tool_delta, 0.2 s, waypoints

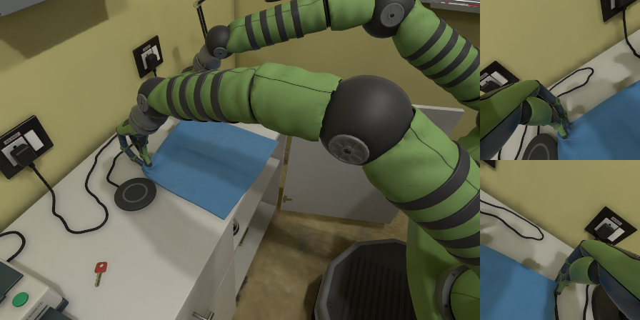R -153 543 744, 0 100 0, -91 0 41, 0, tips 8 39 145, 16 47 142, 5 48 145. L -247 543 532, 0 100 0, 91 0 -41, 0, tips 11 -30 146, 24 -40 143, 5 -46 145. Camera 1379, 0 72 70, 100 0 0

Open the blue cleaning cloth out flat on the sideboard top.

R500523511500500500500t510532494i502482491m500489494 L500476511500500500500t505464494i493517489m500514493
